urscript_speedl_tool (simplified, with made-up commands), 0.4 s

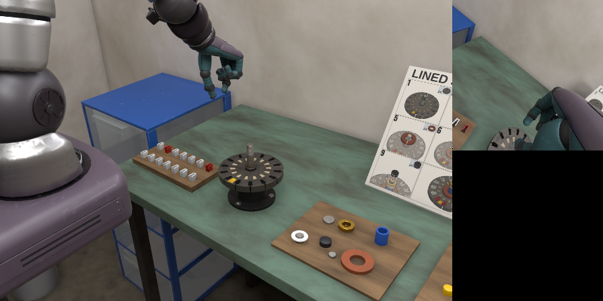R -34 331 875, 0 100 0, 67 1 75, 11, tips 15 28 124, 15 65 125, 6 43 74, -10 40 66, -21 39 59. Base. Camera 592, -3 48 87, 100 6 0

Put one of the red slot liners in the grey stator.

speedl(in_tool([0.100, 0.031, 0.201, 0.00, 0.00, 0.00]), a=5)
rq_move(215)
set_thumb([0.000, 0.000, 0.000])
set_index([0.000, 0.000, 0.000])
set_middle([0.000, 0.000, 0.000])
set_ring([0.000, 0.000, 0.000])
set_little([0.000, 0.000, 0.000])
set_base([0.000, 0.000, 0.000])
